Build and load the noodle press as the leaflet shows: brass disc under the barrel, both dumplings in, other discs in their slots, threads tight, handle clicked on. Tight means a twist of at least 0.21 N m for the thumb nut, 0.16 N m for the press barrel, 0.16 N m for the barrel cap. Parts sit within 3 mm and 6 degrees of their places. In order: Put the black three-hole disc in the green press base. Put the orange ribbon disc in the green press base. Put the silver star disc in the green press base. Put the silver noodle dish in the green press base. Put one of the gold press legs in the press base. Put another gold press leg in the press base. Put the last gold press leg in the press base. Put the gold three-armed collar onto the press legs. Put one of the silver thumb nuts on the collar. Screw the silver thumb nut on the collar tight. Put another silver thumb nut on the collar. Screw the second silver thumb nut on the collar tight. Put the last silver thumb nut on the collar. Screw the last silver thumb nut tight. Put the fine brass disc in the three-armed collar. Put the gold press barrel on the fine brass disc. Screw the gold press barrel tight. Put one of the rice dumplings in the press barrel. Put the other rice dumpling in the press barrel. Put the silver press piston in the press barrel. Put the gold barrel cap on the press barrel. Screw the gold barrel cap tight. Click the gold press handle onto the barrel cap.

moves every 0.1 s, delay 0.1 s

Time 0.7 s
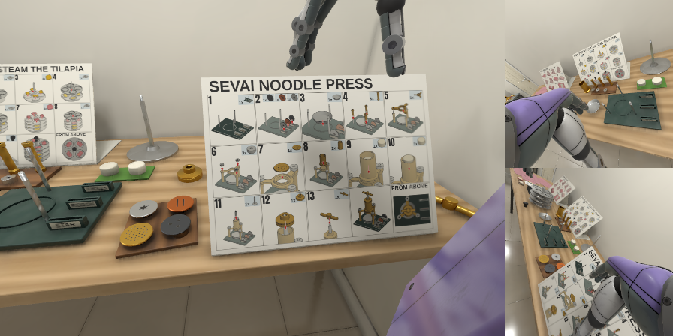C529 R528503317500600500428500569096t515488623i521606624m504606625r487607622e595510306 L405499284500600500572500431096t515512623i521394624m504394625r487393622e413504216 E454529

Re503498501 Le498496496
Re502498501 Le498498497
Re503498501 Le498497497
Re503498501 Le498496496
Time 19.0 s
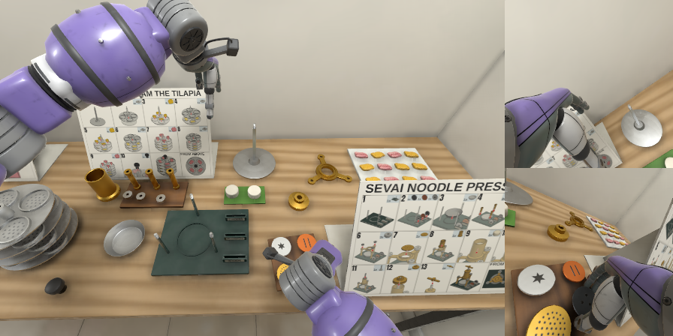C548 R542646297501600501570498571050t515510625i524576626m506575626r490541566e572603219 L478573371500600500501500400096t515512623i523394624m506394625r490460566e424540296 E500548

Rt500508499i500497499r500500497
Ri500497500m500498499
Ri499496500m500497499r500500497
R500498500r500500497 L501500495501503499500i500503501
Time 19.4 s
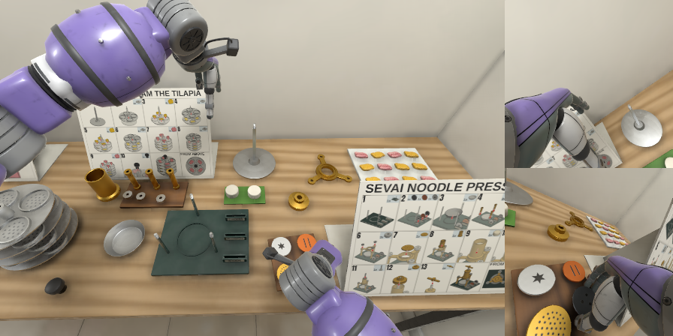C548 R542646297501600501570498571049t515512624i524576625m506576625r490541563e572603219 L478573371500600500501500400096t515512623i523394624m506394625r490460566e424540296 E500548

R500495500r500500497 L504501485502509498500t500491503i500508503m500505501r500500499
R499488500 L507502474504516496500t500498501i500505501m500502500r500501500
R498479500r500501498 L509502465506523495500t500496501i500504500m500504500r500500501
R496475502501498502500 L511503459507526494500t500493500i501505499m500508500r500500501
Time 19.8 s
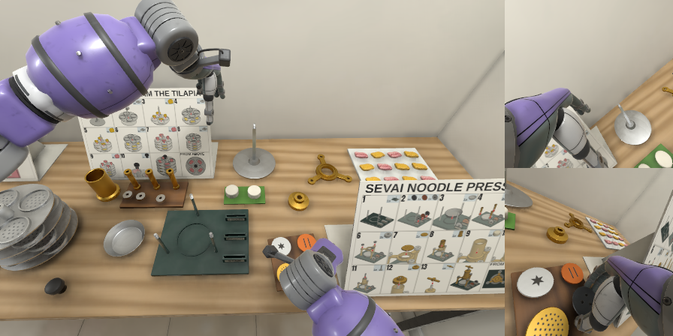C548 R542643297501600501570498571049t515512624i524576625m506575625r490541560e571603219 L481574364504600504485505401093t515508624i523403627m506397626r490460566e418542293 E500548

R493475504502494507500e508498504 L512503457507527494500t500489500i501504498m500511500
R490477505503491511500e513496501 L512503457507528494500t500490500m500511500
R488478506504490514500e513496499 L512503458507528493500t500491500i500506499m500510500
R486479506504489515500e513496498 L511504457506528493500t500489500i500511500m500512500
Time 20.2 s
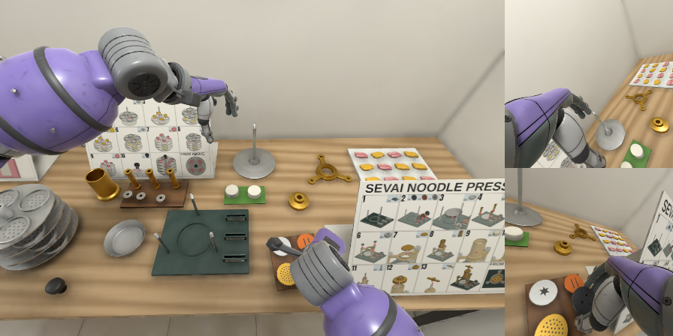C548 R537632299487599505562504578049t515512624i524576625m506575625r490542559e575602220 L487575345517598512445520419070t515495625i524410625m506411626r490460567e403548280 E500548

R485481506504489515500e513496499 L510505458506528494500t500494500i500504500m500502499r500500499
R486480507505489515500 L510502458507529493500t501484499i499508500m500507499r500500497
R486480507505489515500 L511503458507528493500t500499500i500504500m500505500r500500499
R486480507504489515500 L511504459506527494500t500497500i500509500m500510500r500500501
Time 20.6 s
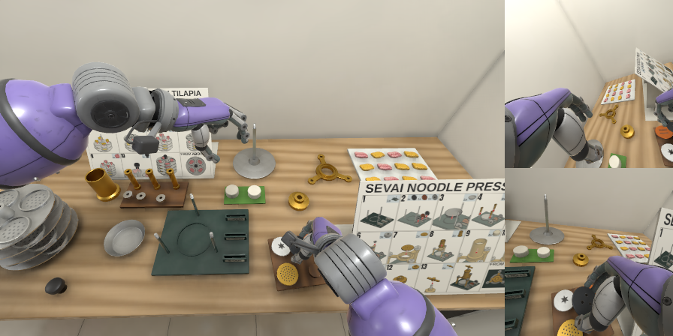C548 R531624301468594507548510587049t515512624i524576625m506575625r490542559e579601220 L491576329529595513423531445049t516482624i523419625m506419625r490460565e396549273 E500548

R486480508504489515500 L511504461506526494500t499498500i500511500m500511500
R486480508505489515500 L510503468505523494500t499490500i500512500m500511500
R485481508505489515500 L507502476504517496500t500490500i500506500m500505500
R485480508505489515500 L504501484502511497500t500496500i500503500m500503500e499501498
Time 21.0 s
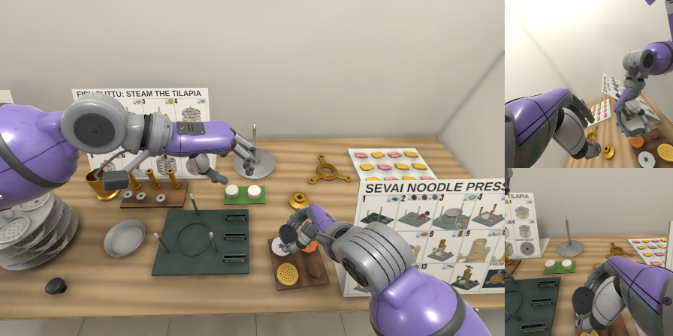C548 R523615305445583505529514595049t515512624i524576625m506575625r490542559e585599222 L496577313540591509411541479029t515476625i524432626m506432625r490460566e393551267 E500548

R485480508504489515500 L502501492501505499500t500497499i500503499m500502499
R485480508504489515500 Lt501491497i499507498m500506498r500500498
R485481508505489515500 L500500500t500498500i500501500m500501500r501500500
R485482508505489515500 Lt500497499i500501500m500501500r500500499
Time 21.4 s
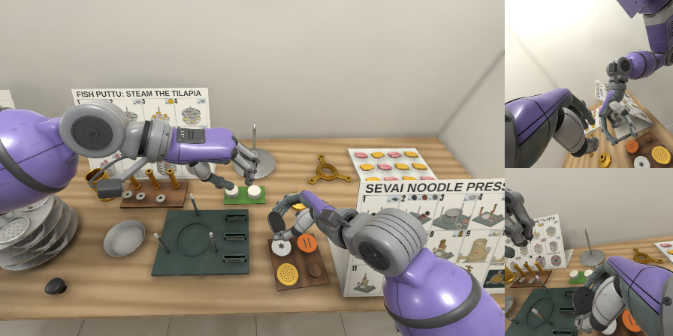C548 R516606307428570499510512599049t515512624i523576625m506575625r490542559e589597226 L497577311541591508411542484018t516469623i523437624m506436624r490460565e393551266 E500548

R485482509504489515500 Lt500492498i500503499m500503499r500500498
R485481509504489515500 Lt500502501i500498501m500498501r500500501
R485482509504489515500
R486483508504490514500
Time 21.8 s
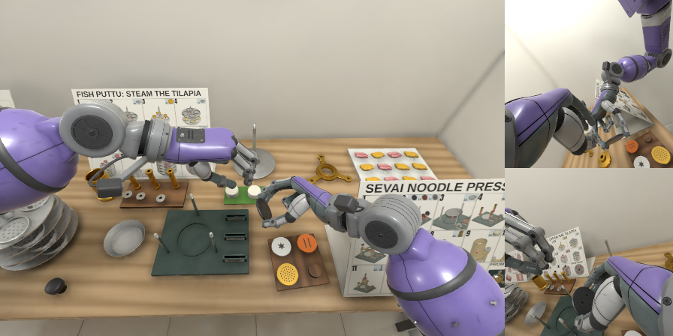C548 R510598310417555491494507600049t515512624i523576625m506575625r490542559e592595230 L497577311541591508411542484017t515468623i523436625m506435625r490460565e393551266 E500548

R488485507504491512500
R491489505503493509500
Lt500501500
hold
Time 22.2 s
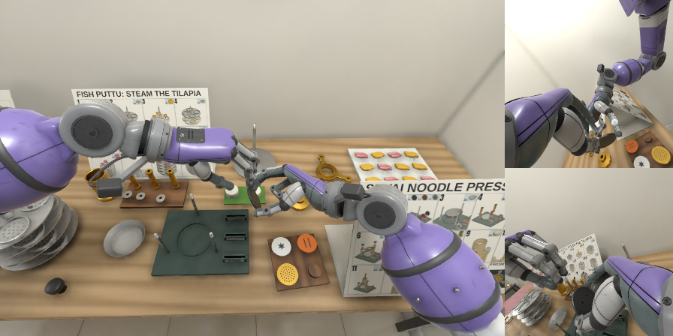C548 R505592313411543483482501598049t515512624i523576625m506575625r490542559e592594236 L497577311541591508411542484023t515472624i523434626m506434625r490460566e393551266 E500548

hold
hold
L505508500t500499500m500501500
L510517501
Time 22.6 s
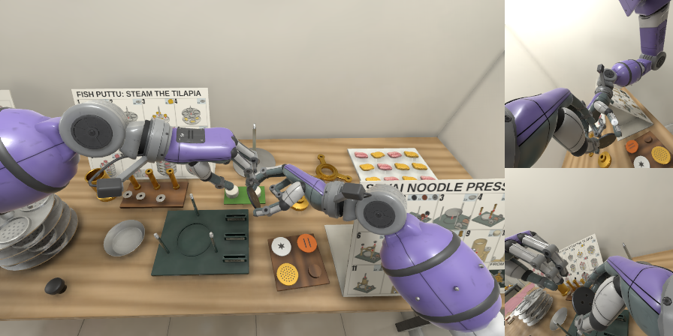C548 R505593313411543483482501598049t515512624i523576625m506575625r490542559e592595237 L497578311541591508411542484023t515472624i523434626m506434625r490460566e393551267 E500548

L511521501
L510520501
R500499500 L508518501
L507516501
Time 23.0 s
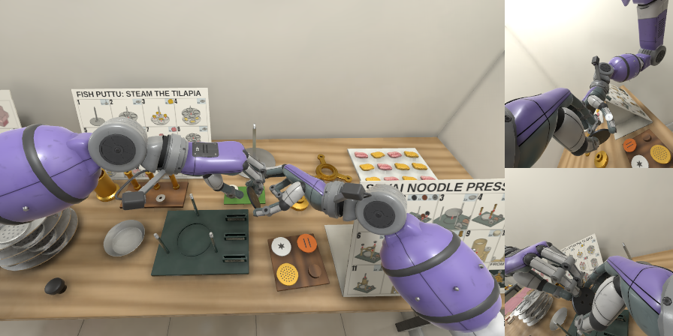C548 R505593313411543483482501598049t515512624i523576625m506575625r490542559e592595236 L502587311541591508411542483022t515472624i523434626m506435625r490460566e396556268 E500548

L504508501
hold
hold
Lt500495500i500506500m500505500
hold
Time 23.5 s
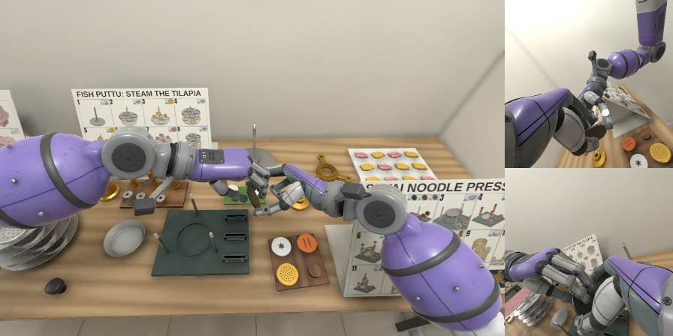C548 R505592313411543483482501598049t515512624i523576625m506575625r490542559e592595237 L503589312541591508411542484022t515472624i523434626m506435625r490460566e397557269 E500548

Lt500495500i500507500m500505500
Lt500496500i500507500m500505500
Lt500496500i500507499m500505500
Lt500496500i500507499m500505500
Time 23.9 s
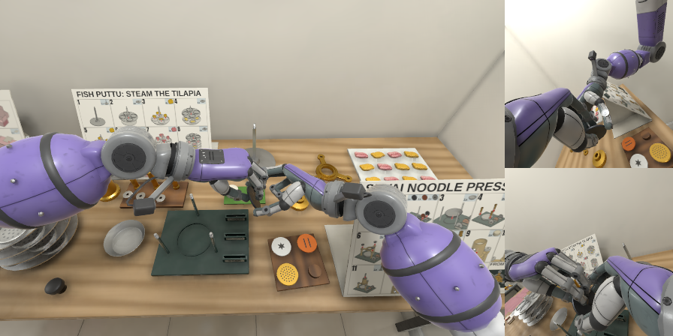C548 R505592313411543483482501598049t515512624i523576625m506575625r490542559e592595237 L503589312541591508411542484009t515466624i523442626m506441625r490460566e397557269 E500548

Lt500495500m500505500
Lt499500500i500501500m500505500
Lt500493497i499504498m500502498r500500499
Rt502506500 Lt501485495i498507497m500504497r500500497
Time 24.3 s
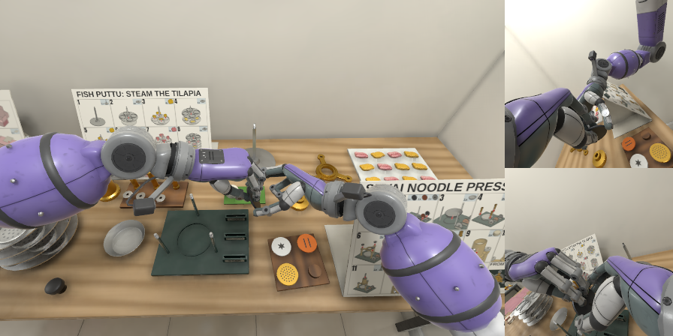C548 R505592313411543483482501598049t515512624i523576625m506575625r490542559e592595237 L503589312541591508411542483002t515464625i524447626m506447626r490460566e397557269 E500548

Lt502479492i498510496m499507496
Lt502481493m499507496r500500497
Li497511496m499508496r500500497
Lr500500497
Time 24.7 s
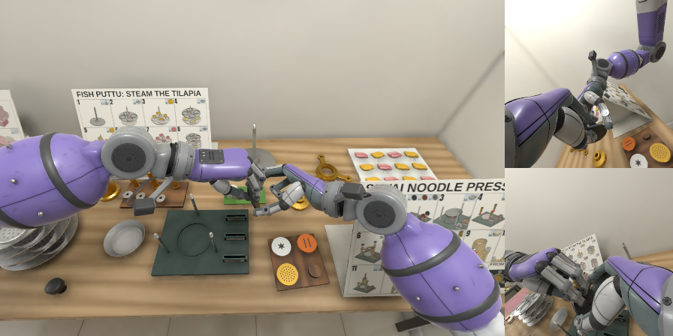C548 R505592313411543483482501598049t516512624i523576625m506575625r490542559e592595237 L503589312541591508411542483000t515461624i525447625m506447625r490460563e397557269 E500548

Lr500500497
hold
Lt502481492i498511495r500499497
hold
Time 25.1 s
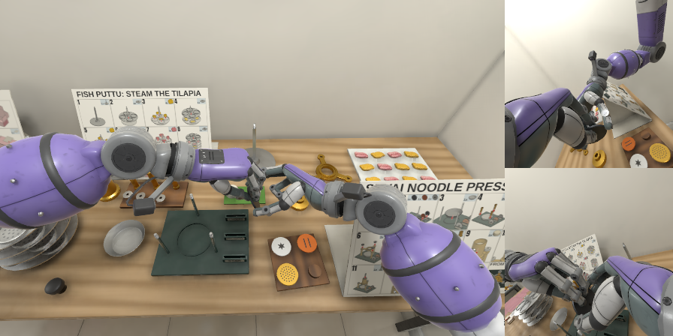C548 R505592313411543483482501598049t516512624i523576625m506575625r490542559e592595237 L503589312541591508411542483000t515461624i524448626m506447625r490459559e397557269 E500548

hold
Rt500503500i500498500m500499500 Lr499499499
Rt499500500i500500501m500500501
Rt500499500i500501500m500501500
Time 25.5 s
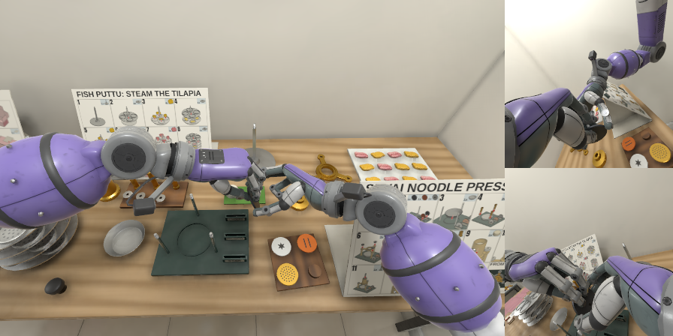C548 R505592313411543484482501598049t516511624i524576625m506575625r490542559e592595237 L503589312541591508411542483000t515461624i525448625m506447625r490458557e397557269 E500548

Rt500498500i500502500m500502500 Lr500499499
Rt500498500i500502499m500503499
Rt500497500i500503500m500503500
Rt500495500i500508500m500508500r500499503
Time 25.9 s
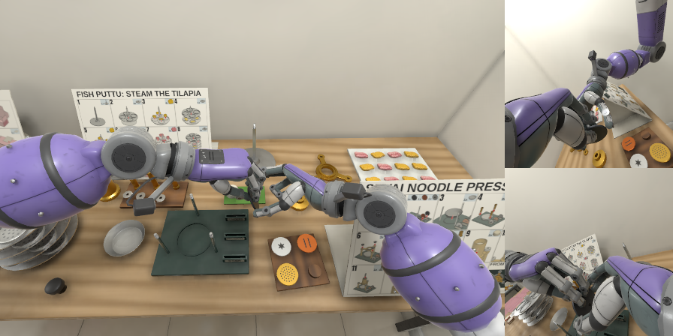C548 R505592313411543483482501598055t515509624i524579625m506579625r490542559e592595237 L503589312541591508411542483000t515461624i525448625m506447625r490457556e397557269 E500548

Rt500498500r500499505
Rm500505500r500499505
Rt500501500r500500504
R503499500t500499500i500503500m500503500
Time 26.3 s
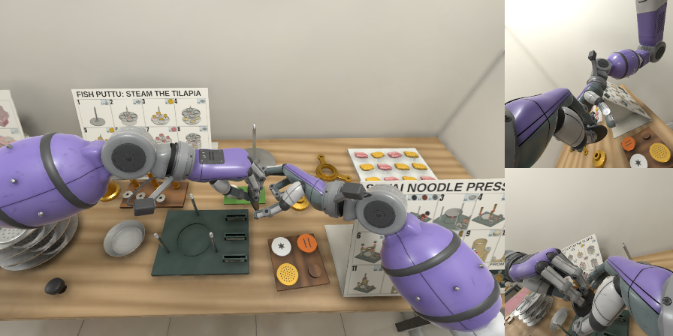C548 R505592313411543483482501598064t515506624i524586625m506585625r490540564e592595237 L503589312541591508411542484000t515461624i525448625m506447625r490457556e397557269 E500548

R507497501
R516492503 L499505502498495501500
R527487506501500500500 L497515506496486503500t503481493i496511495
R533482510506498496500 L495524510495478504500
